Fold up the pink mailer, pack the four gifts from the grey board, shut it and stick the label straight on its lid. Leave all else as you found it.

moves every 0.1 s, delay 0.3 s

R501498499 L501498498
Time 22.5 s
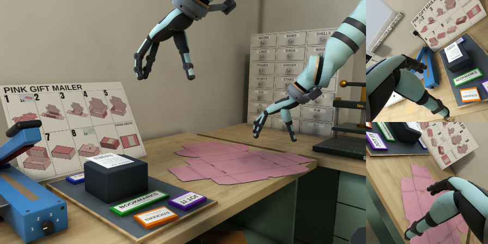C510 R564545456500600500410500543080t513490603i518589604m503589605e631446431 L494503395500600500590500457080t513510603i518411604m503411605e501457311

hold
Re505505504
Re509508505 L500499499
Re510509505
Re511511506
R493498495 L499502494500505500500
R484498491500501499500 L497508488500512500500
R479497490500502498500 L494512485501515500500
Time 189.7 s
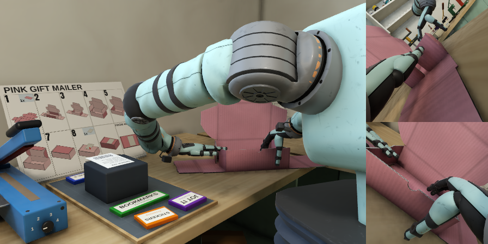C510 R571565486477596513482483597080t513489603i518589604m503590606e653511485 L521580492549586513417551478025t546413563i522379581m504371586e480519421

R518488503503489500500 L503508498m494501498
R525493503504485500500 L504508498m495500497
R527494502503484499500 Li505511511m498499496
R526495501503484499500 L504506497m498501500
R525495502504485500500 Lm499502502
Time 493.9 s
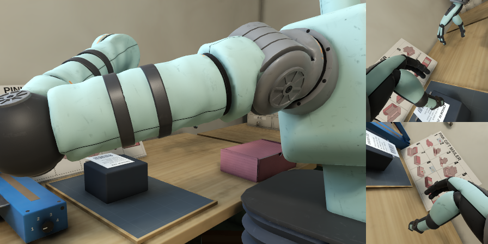C510 R502541486481598503403480515062t513502605i518577606m504576605e597526513 L475529433512597521515519403054t513494604i518427605m503427605e460514332

hold
L500498499
hold
hold
R499498500500500501500
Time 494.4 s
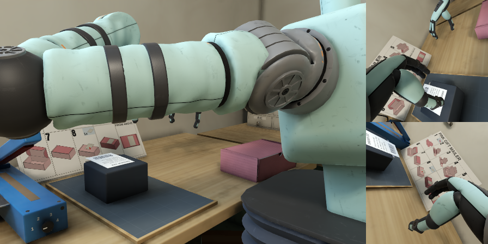C510 R503541486481598503403480515062t513502605i518577606m504576605e597526513 L474526427508599510510509401054t513494604i518427605m503427605e459506331

R493497501498501504500e498501499
R485495503496502507500e496502498
R478493505495503511500e494503497
R471492507494503515500e493504497
R466490509494503519500e491505496
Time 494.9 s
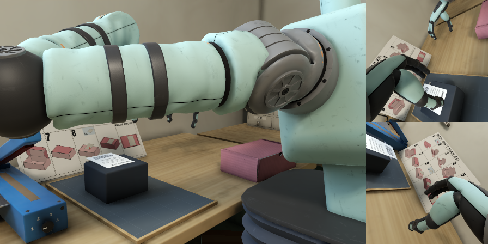C510 R498540486475597500405476517062t513502605i518577606m504576605e596526512 L474526427508599510510509401054t513494604i518427605m503427605e459506331

R463487510495502522500e490506495
R462485510496499524500e489507494
R464485509498497525500e488507493
R467486506500494526500e487508492
R473489501503490525500e487508491
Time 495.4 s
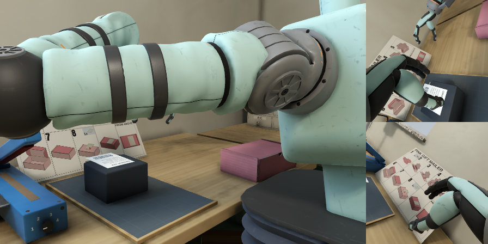C510 R478534491443582492419447524062t513502605i518577606m504576605e591528510 L474526427508599510510509401054t513494604i518427605m503427605e459506331

R480494495505487522500e487508490
R486500488506483519500
R493508483507480516500e486508490
R499515480508479512500e486507490
R504521477507478507500e487505490
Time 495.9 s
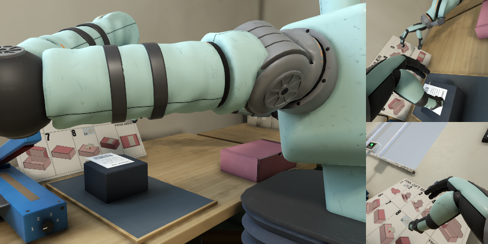C510 R463529490418553479445417506062t513502605i518577606m504576605e584531506 L474526427508599510510509401054t513494604i518427605m503427605e459506331

R509523477506478503500e488503491
R513525480506480500500e489502492
R514523483505482498500e490501493
R514520486503484497500e491501494
R512516490502488496500e492500496
